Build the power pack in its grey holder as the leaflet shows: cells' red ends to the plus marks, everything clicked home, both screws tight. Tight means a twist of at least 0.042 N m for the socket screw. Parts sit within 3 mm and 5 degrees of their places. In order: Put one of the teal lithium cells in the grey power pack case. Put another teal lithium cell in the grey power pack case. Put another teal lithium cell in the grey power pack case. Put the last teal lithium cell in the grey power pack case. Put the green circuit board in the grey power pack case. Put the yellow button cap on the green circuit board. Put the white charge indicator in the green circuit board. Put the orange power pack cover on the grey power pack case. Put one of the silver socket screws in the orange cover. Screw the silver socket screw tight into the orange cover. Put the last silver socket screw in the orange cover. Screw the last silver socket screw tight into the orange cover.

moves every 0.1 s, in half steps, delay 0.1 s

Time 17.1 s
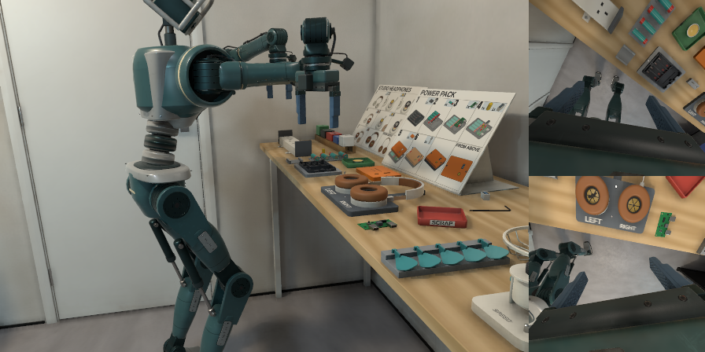C514 R531533506499600498556499417110e535501578 L511524648500600501556501417110e460487699

hold
E490498
E465492
E431485
E401478
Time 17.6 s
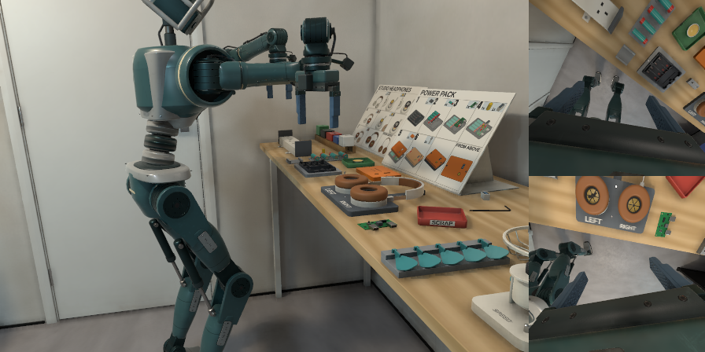C514 R531533506499600498556499417110e535501578 L511524648500600501556501417110e460487699

E384475
E386475
E408480
E443488
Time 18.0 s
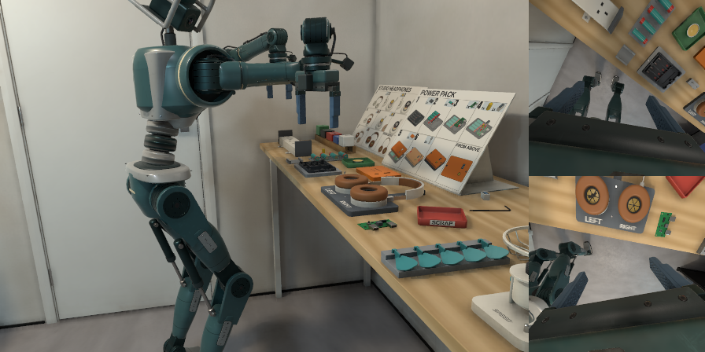C514 R531533506499600498556499417110e535501578 L511524648500600501556501417110e460487699

hold
hold
hold
hold
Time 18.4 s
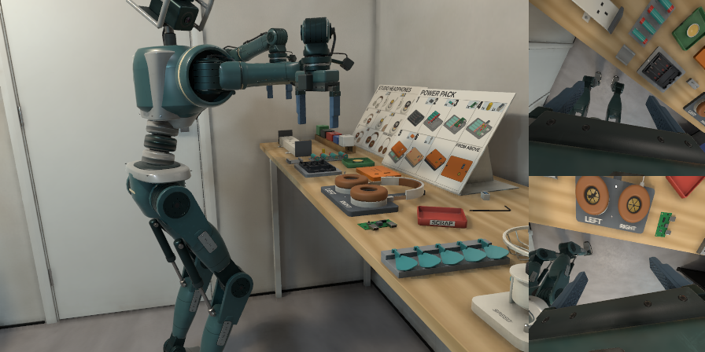C514 R531533506499600498556499417110e535501578 L511524648500600501556501417110e460487699

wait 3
B501498497
B501494491
B502490485
B503486479
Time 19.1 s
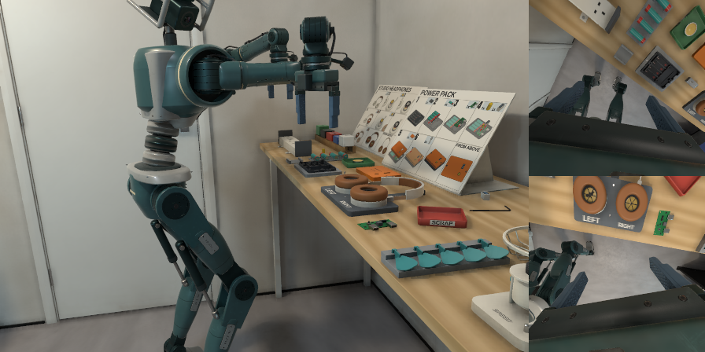C514 R530532504499600498555499416110e536501576 L512524646500600501554501416110e461487698

B504482473
B505478467
B505474462
B506471458
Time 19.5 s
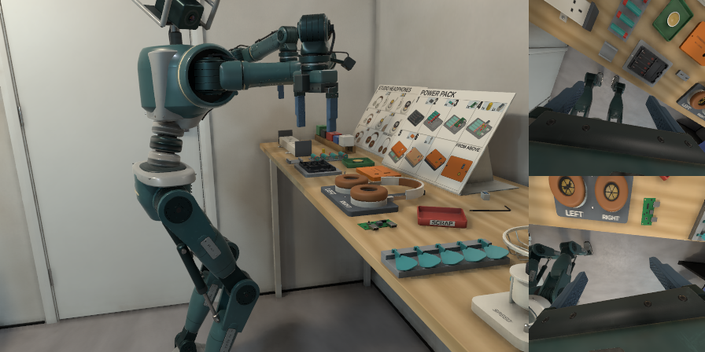C514 R527532489499600498548499412110e539501563 L521524632500600501547501412110e473487689

B506469454
B507467450
B507465447
B507463444
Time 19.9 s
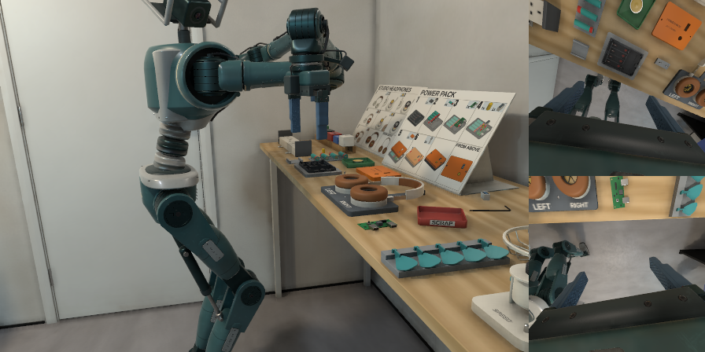C514 R520532465499600498535499406110e541501537 L534524607500600501535501406110e493487672

B507461442
B507460440
B507459440
B508459440
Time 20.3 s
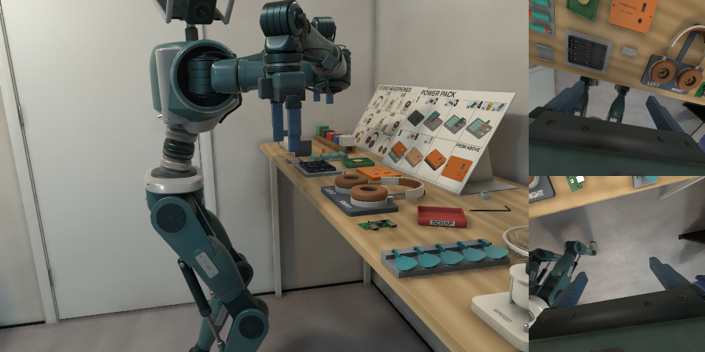C514 R506533437499600499519499402110e540501506 L544524575500600501518501402110e515487646

B508460440
B507461441
B507461442
B507462444
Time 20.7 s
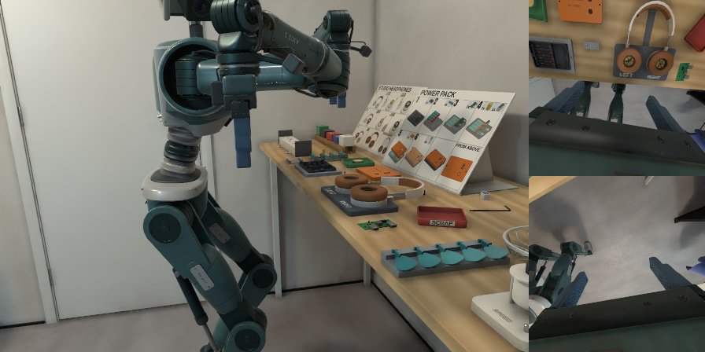C514 R488533412498600499502499400110e533501473 L549524541500600501501501400110e533487616

B507465448
B506468452
B506470455
B505473460
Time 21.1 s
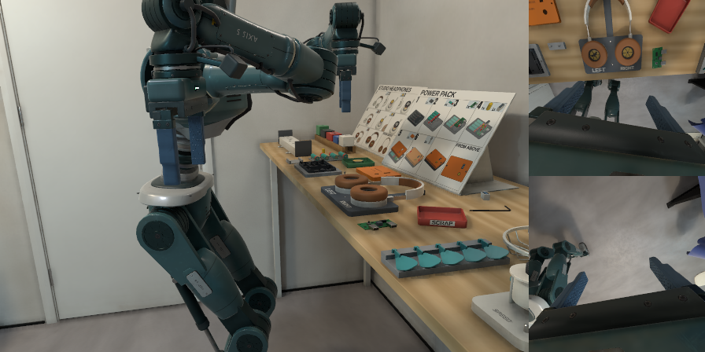C514 R469533393498600499487499401110e522501446 L548524512500600501486501401110e543487587

B505476464
B504480469
B504484475
B503488481
